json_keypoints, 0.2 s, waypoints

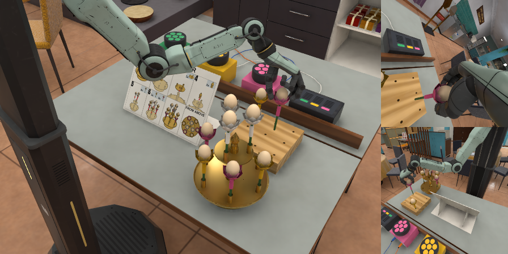R 598 -435 280, -22 -21 -95, 69 -72 0, 52, tips 19 20 148, 31 90 150, 8 91 150, -14 52 67. Base. Camera -371 -978 1060, 52 54 -66, 72 -69 0
{"arm": {"points": [624.9, -409.1, 394.1, 573.7, -409.0, 279.9, 623.2, -460.7, 280.0], "thumb": [19.1, 20.0, 148.3], "index": [30.7, 89.9, 150.2], "middle": [8.2, 91.4, 149.7], "ring": [-13.5, 51.7, 67.2]}, "base": [0.0, 0.0, 0.000]}

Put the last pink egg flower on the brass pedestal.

{"arm": {"points": [599.2, -425.9, 393.5, 552.4, -426.0, 279.3, 587.9, -471.4, 279.4], "thumb": [20.1, 35.6, 146.2], "index": [29.6, 81.5, 148.9], "middle": [8.1, 83.3, 147.7], "ring": [-13.5, 51.3, 67.8]}, "base": [0.1, 0.0, 0.001]}
